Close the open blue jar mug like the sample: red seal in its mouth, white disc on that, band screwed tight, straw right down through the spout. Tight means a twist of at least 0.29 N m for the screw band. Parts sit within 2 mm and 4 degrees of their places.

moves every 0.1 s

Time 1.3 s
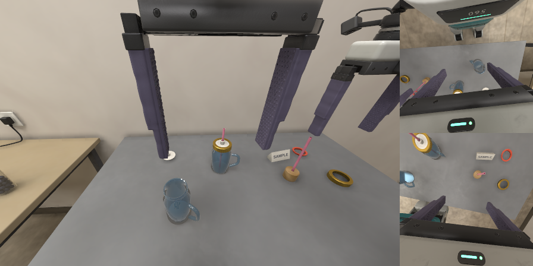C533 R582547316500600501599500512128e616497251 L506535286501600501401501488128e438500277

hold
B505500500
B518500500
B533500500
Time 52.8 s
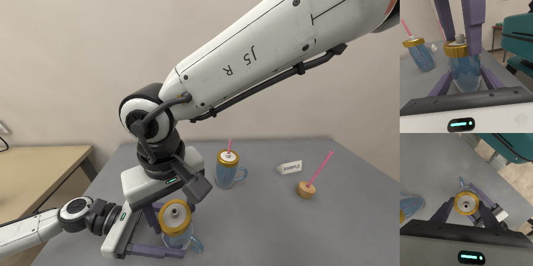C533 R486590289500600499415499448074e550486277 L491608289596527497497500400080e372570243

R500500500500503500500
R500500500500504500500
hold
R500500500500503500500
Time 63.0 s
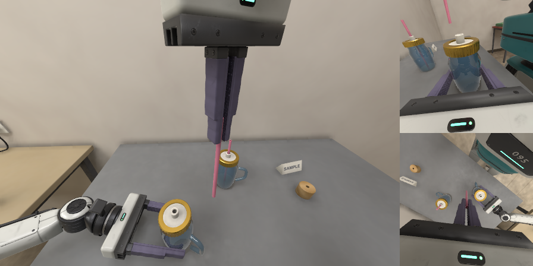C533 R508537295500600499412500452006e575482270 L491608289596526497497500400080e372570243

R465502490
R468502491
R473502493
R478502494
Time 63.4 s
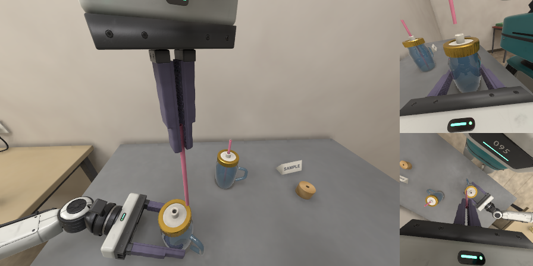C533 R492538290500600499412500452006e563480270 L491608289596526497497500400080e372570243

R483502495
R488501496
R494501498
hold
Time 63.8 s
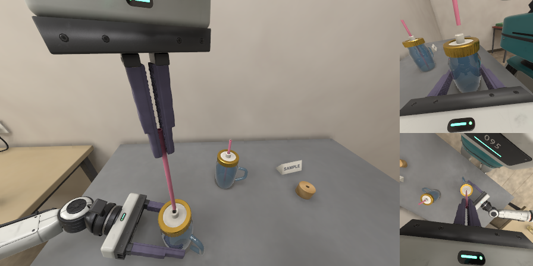C533 R486539289500600499412499452006e558480270 L491608289596526497497500400080e372570243

hold
hold
R500501500
R500503500
R499504501
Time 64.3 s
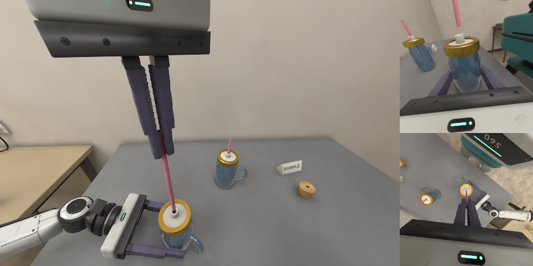C533 R486539289500600499412499452006e558480270 L491608289596526497497500400080e372570243

R499505501500500499500
R499505501
R499503501
hold
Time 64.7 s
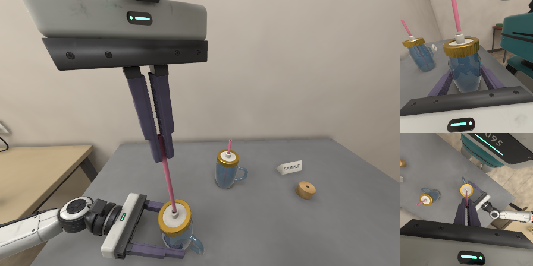C533 R486541289501600499412500452006e557481271 L491608289596526497497500400080e372570243

hold
R500501500
hold
R499501501
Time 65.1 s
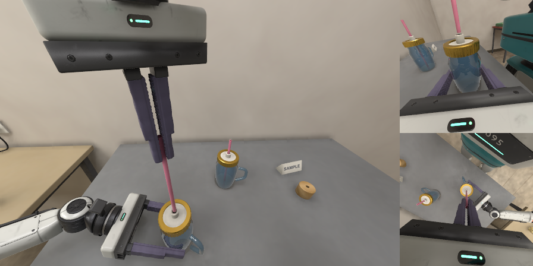C533 R486542289501600499412500452006e557481271 L491608289596526497497500400080e372570243

R499503501
R500504500
R500505500
R500505500e500499498
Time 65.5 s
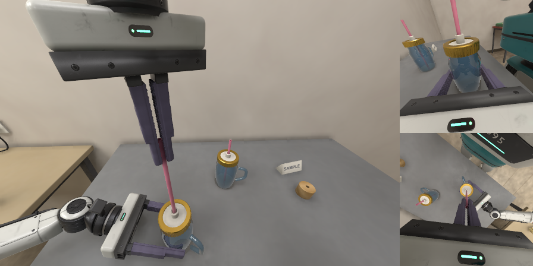C533 R486544289501600499412500452006e557481271 L491608289596526497497500400080e372570243

R500506500
R500506500
R500505500
R500505500
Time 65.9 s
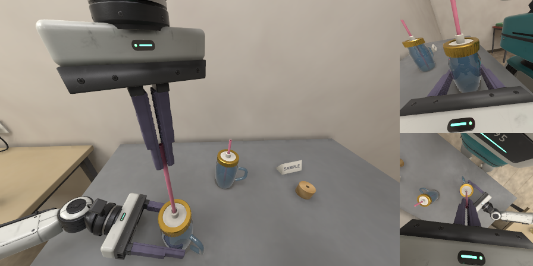C533 R485546289501600499412500452006e557481271 L491608288596526497497500400080e372570243

R500505500
R500506500
R500506500
R500504500
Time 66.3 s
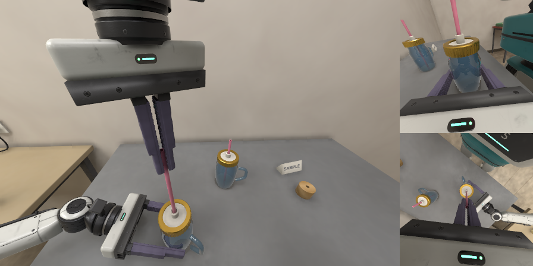C533 R486548289501600499412500452006e557481272 L491608289596526497497500400080e372570243

R500503500
R500503500
R500502500
hold
hold
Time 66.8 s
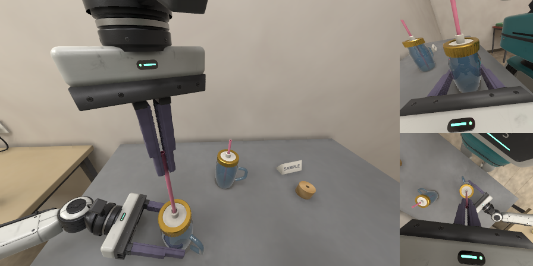C533 R486549289501600499412500452006e558482272 L491608289596526497497500400080e372570243

R500503500
R500505500
R500508500
R500511500
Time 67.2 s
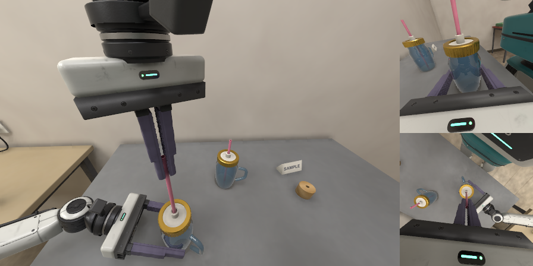C533 R486552289501600499412500452006e558482273 L491608289596526497497500400080e372570243

R500514500
R499516500
R500517500
R500518500
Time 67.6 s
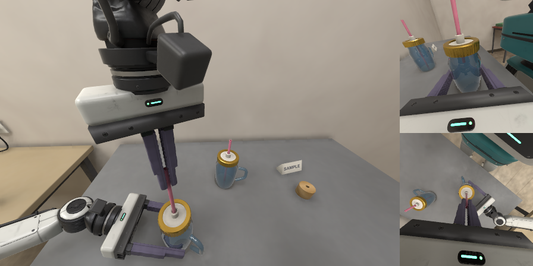C533 R485560289501600499412500452006e558483274 L491608289596526497497500400080e372570243

R500518500
R500517500
R500517500e497501502
R500517500e497501501
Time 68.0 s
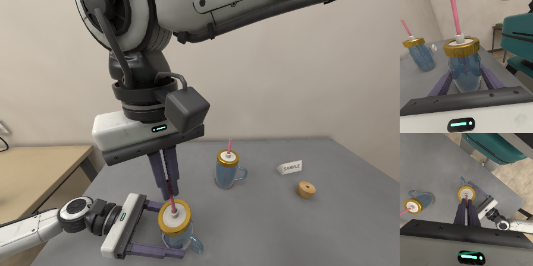C533 R486567289501600499412500452006e557484276 L491608289596526497497500400080e372570243

R500516500
R500515500
R500513500
R500511500
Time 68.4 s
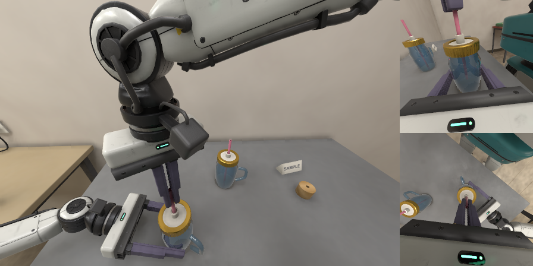C533 R486574289501600499412500452006e556485278 L491608289596526497497500400080e372570243

R499508500
R499505500
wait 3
R500500500
R500501500
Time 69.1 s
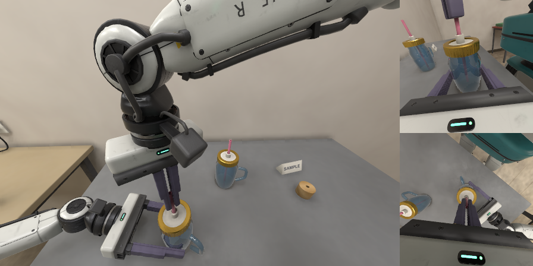C533 R485576289501600499412500452006e555486278 L491608289596526497497500400080e372570243

R500502500
R500503500
R500504500
R500505500
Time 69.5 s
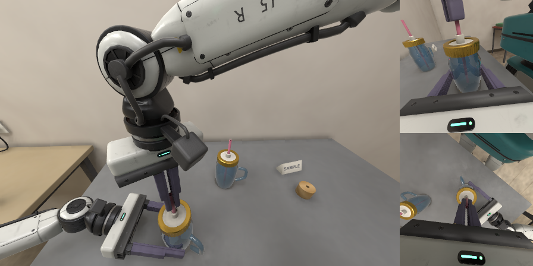C533 R485577289501600499412500452006e555486279 L491608289596526497497500400080e372570243

R500505500
R500505500
R500504500
R500503500
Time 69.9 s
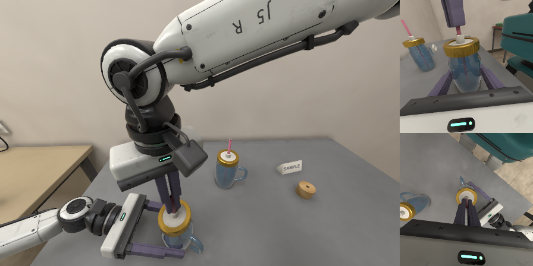C533 R486579289501600499412500452006e555487279 L491608289596526497497500400080e372570243

R500500500 L500500500500500500500
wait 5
R500500500500500500540 L500500500500500500540
R500500500500500500540 L500500500500500500540
R500500500500500500540 L500500500500500500540
R500500500500500500540 L500500500500500500540
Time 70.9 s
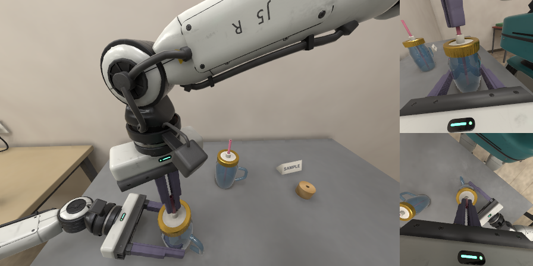C533 R486579289501600499412500452008e555487279 L491608289596526497497500400080e372570242

R500500500500500500540 L500500500500500500540
R500500500500500500521 L500500500500500500521
hold
hold
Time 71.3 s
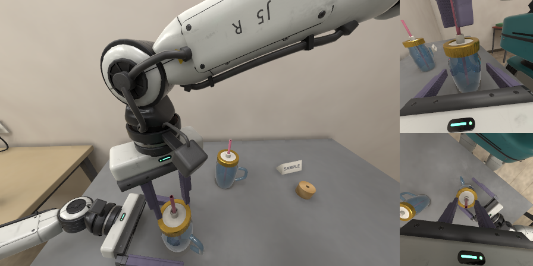C533 R486579289501600499412500452051e555487279 L491608289596526497497500400122e372570242

hold
hold
R500493500500500500505 L497499500
R500485500500500500515 L493499500
R500478500 L489498500
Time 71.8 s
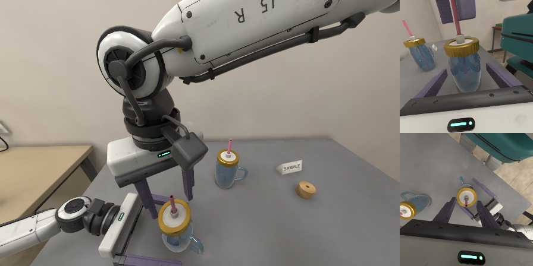C533 R486577289501600499412500452065e555486278 L490608289596526497497500400122e371570242

R500472501500500500515 L486498501500500500503
R504464501 L482497501
R510461502500500500515 L479495501
R523468505 L478493501
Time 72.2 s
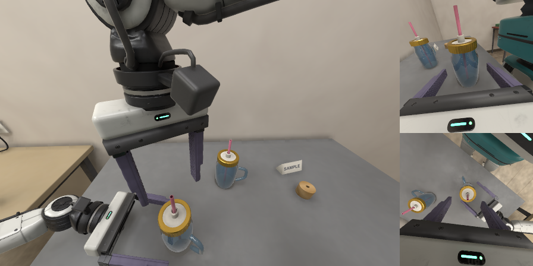C533 R487563290500600499412500452091e560484275 L483606289596526497497500400125e369567237

R535479508500500500515 L478492501
R542487510e537500494 L479492501
R544491511499500499515e537502493 L480491501500500500503
R544493510 L479490501
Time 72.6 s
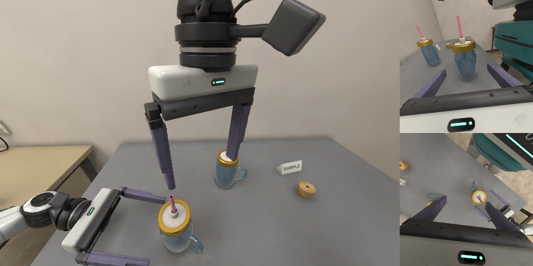C533 R502554293500600499412499452121e576484272 L473603289596526497497500400128e367563232

R543495510500500499500 L480490501
R542496510 L482489501
R539497508 L484489501
R533499507 L487491501
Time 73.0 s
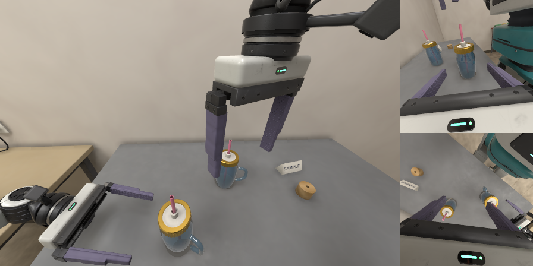C533 R523552298500600499412499452126e592488270 L464597290596526497497500400128e365560228

R527500507e519507493 L489492501
R521500506 L491494501
R514499504 L494496500
R507500502 L497498500
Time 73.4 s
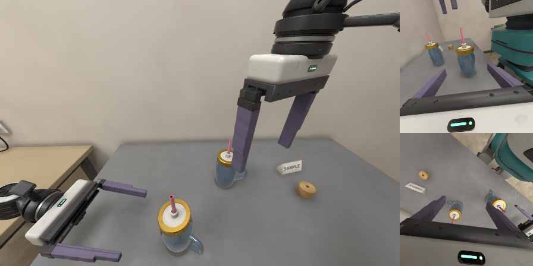C533 R532552300500600499412500452126e599491268 L460595290596526497497500400128e364558226

hold
hold
hold
hold
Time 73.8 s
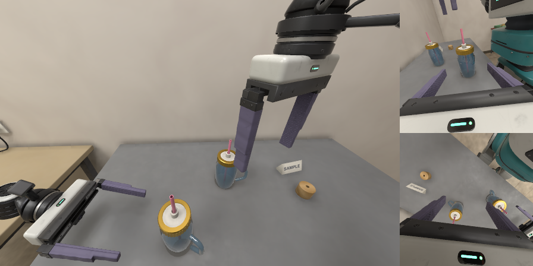C533 R534552301501600499412500452126e600492268 L459594290596526497497500400128e365558226

hold
hold
hold
hold
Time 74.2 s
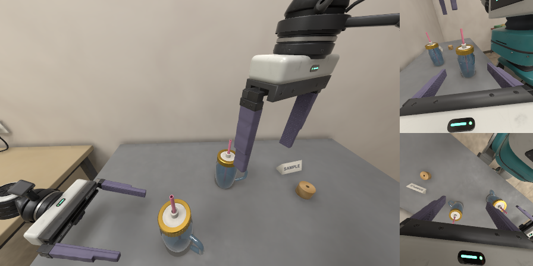C533 R533552301501600499412500452126e600491268 L459595290596526497497500400128e364558226

hold
hold
hold
hold
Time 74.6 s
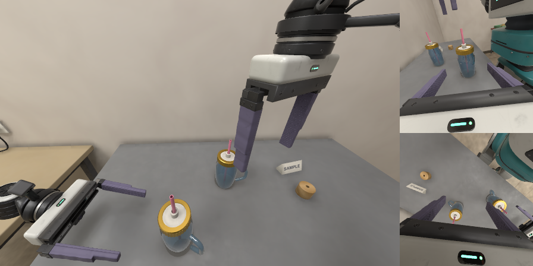C533 R533552301501600499412500452126e600491268 L459595290596526497497500400128e364558226

done
